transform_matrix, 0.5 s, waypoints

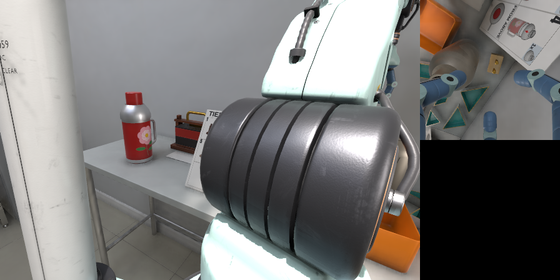R 547 -281 1186, 0 0 -100, 97 -24 0, 65, tips 0 -40 147, 35 20 147, -35 20 147. Base. Camera -172 29 1238, 91 25 -32, 28 -96 3
matrix: 0.243 0.970 -0.004 0.547 0.970 -0.243 -0.004 -0.281 -0.004 -0.003 -1.000 1.186; gripper: 0.065; thumb: 0.000 -0.040 0.147; index: 0.035 0.020 0.147; middle: -0.035 0.020 0.147
base: 0.000 0.000 0.000

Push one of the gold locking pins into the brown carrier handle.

matrix: 0.243 0.970 -0.004 0.547 0.970 -0.243 -0.004 -0.280 -0.005 -0.003 -1.000 1.186; gripper: 0.064
base: -0.005 -0.018 0.000
